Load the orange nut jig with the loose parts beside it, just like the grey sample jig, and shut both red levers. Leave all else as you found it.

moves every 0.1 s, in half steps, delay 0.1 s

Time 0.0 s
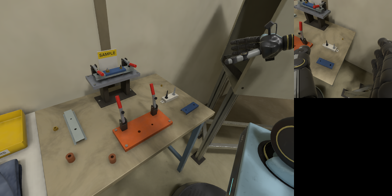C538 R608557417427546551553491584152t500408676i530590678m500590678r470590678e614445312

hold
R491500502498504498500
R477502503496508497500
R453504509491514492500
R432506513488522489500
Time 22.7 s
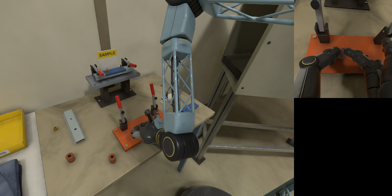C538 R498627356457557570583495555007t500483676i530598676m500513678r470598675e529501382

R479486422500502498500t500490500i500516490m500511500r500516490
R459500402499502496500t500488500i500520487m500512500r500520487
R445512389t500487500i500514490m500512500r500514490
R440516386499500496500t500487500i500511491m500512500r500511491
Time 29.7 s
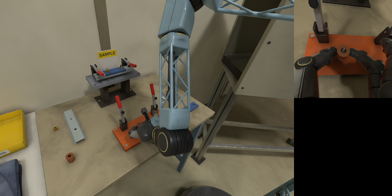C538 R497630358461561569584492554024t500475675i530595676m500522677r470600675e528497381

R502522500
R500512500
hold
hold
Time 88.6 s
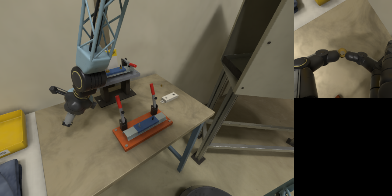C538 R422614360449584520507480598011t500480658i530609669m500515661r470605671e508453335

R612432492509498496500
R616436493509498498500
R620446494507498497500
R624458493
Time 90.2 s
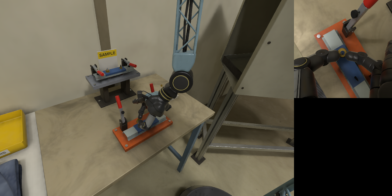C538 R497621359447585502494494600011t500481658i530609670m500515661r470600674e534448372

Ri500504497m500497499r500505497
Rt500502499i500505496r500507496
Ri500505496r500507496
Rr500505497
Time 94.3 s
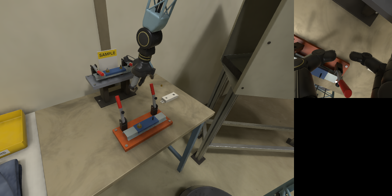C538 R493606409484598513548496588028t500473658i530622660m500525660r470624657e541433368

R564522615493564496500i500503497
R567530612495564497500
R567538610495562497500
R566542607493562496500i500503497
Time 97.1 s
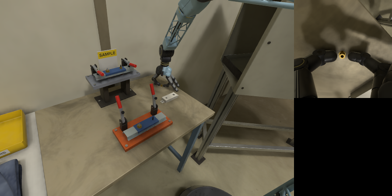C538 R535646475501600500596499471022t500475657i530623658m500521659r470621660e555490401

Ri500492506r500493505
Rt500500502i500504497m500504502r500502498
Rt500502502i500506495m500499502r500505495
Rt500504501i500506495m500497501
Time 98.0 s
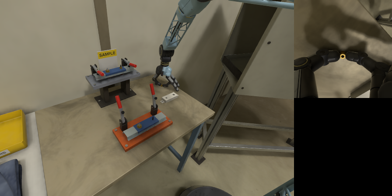C538 R535645475501600500596499471010t500482658i530624657m500515660r470624657e555490401

Rt500501499i500493506m500496498r500495504
Rr500493506
Rt500502500i500492506r500492506
Ri500492506r500492506
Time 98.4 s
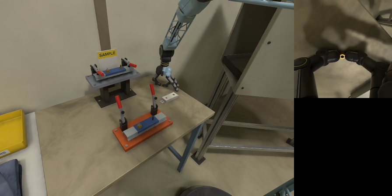C538 R535646475501600500596499471010t500481657i530620661m500514659r470621660e555490401

hold
Rt500503500i500492506m500496499r500492506
R498504500
R498496500t500503499i500492506r500492505
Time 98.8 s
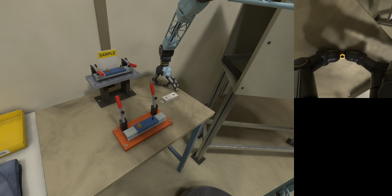C538 R536646475502600500596498470009t500481657i530617663m500514660r470617663e554491401

R496488497i500492505m500495498r500492505
R498480491t500503499i500492505r500492505
R500474480i500492505r500494504
R503462458499500504500i500492505r500495503
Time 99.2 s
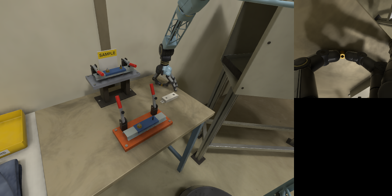C538 R535643475502600500596499471009t500482658i530609669m500514660r470609668e554488401

R503450437499500504500i500493504r500495503
R505442413501502504500r500495503
R507440395501502504500
R505440385501502506500r500496502
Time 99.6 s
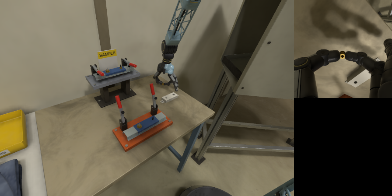C538 R536635463499600501595501470009t500482658i530601673m500514660r470604671e554471398

R506444381501504506500
R504450378501504506500r500499501
R503456376501504506500i500501500r500501500
R501458376501504506500
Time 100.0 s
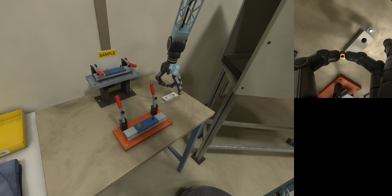C538 R537623439494600503595507468009t500482658i530601674m500514660r470600673e557450391

R499460375501504506500
R495464374501504504500t500502499i500502499m500496498r500502499
R491468374499504504500i500502498
R483472372500506502500t500503499m500495498
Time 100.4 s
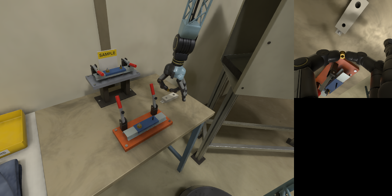C538 R537615414490599506593512466009t500482658i530602673m500514660r470602673e561435385

R476478377i500501499
R460490384498506498500
R450504396495506493500i500498501m500495497r500499501
R442516417494506491500r500498501
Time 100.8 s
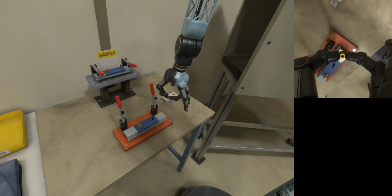C538 R532611390489599506592512462009t500482658i530604672m500514660r470603672e557428378

R441526439494506491500i500497502
R444532456494506491500r500498501
R448538467494506489500
R448540473494504489500e409546426
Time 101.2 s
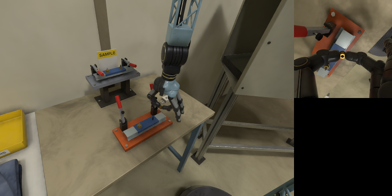C538 R521615376496600503590505458009t500482658i530601673m500514660r470601673e537432363

R463538482e438542455
R483530494499502496500e468532485
R498518500t500502499i500501499m500496498r500501499e489518502
Ri500504497m500497498r500504498e499504504
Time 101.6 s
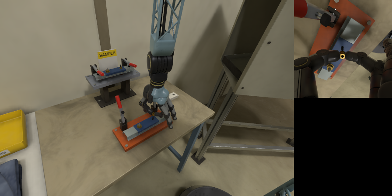C538 R514623372501600500590499455009t500482658i530601674m500514660r470601674e523440353

R500500500i500506496r500506496
Ri500507496r500507496
Ri500506497
hold
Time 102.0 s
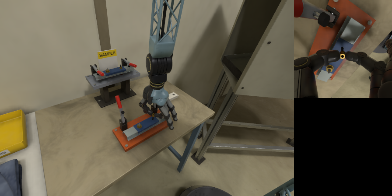C538 R514624372502600500589498455009t500482658i530606670m500514660r470606670e523441353

Rr500502499
R498502498
R498506498502500502500
R498510498
R500512498502500500500
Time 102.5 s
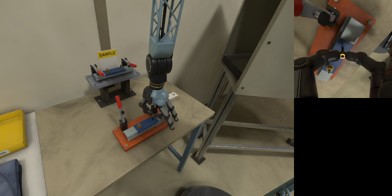C538 R513624371501600500589499455009t500482658i530610668m500514660r470610668e523441353

R500512498
R500512498
R500512500
R502512502
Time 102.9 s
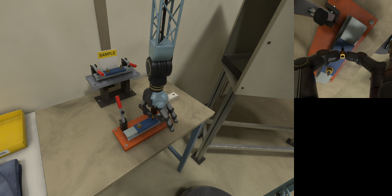C538 R513626371501600501589500455009t500482658i530610668m500514660r470610668e523444354

R500512500
R500510500
R500510500
R500512500
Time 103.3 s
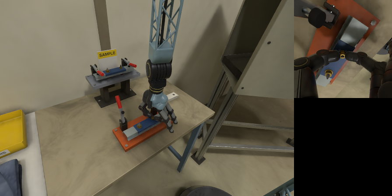C538 R513629371501600501589500455009t500482658i530610668m500514660r470610668e522446356

R500512498
R500512498
R500510500
R500500500
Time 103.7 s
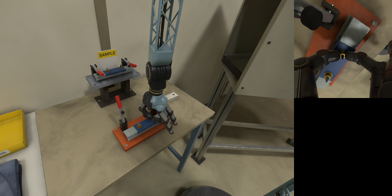C538 R513631371501600501589500455009t500482657i530610668m500514660r470610668e522448357

hold
hold
Ri500499500
Rr500499500
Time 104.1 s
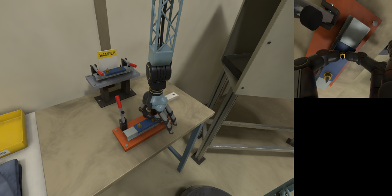C538 R513631371501600501589500455009t500482657i530610668m500514659r470610668e522448357

hold
Rm500497499
R500498500t500501500m500499500
Rt500499500m500501500r500501500
R500496500
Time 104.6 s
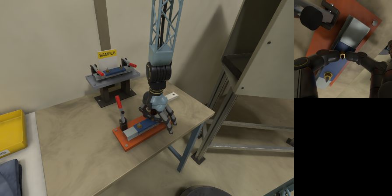C538 R513631371501600501589500455009t500482658i530609669m500515660r470608668e522448357

R500494500t500499500
R500484500t500499500m500501500
R500470500t500497500m500502500
R499454504504494499500t500496500m500504500
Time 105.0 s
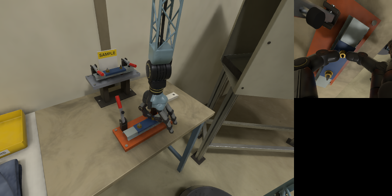C538 R513629371501600501589500455012t500481658i530609669m500516660r470609668e522446356

R500444512509486494500t500497500i500508495m500504500r500507495
R498440522518478491500i500510493r500511492
R494440527524470491500i500511492r500512491
R496440532529466490500i500509493m500501500r500509493
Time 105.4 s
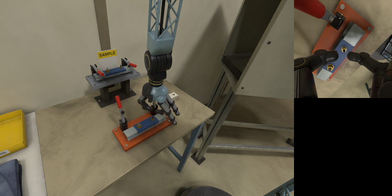C538 R513618374504599509594500465019t500478657i530616664m500520660r470617663e520438344

R496434538535460489500
R496428542543454490500i500504497
R494426548548450495500r500501499e478482385
R497428555549448500500e485490411
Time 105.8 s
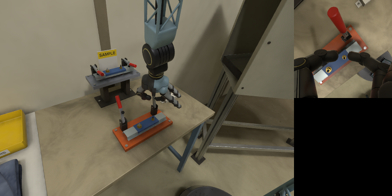C538 R512604383503594534600499494020t500477657i530624657m500520660r470624658e515432322

R496434558548448504500e491498445
R492442560549446508500
R488456559547448512500
R483470562543450517500
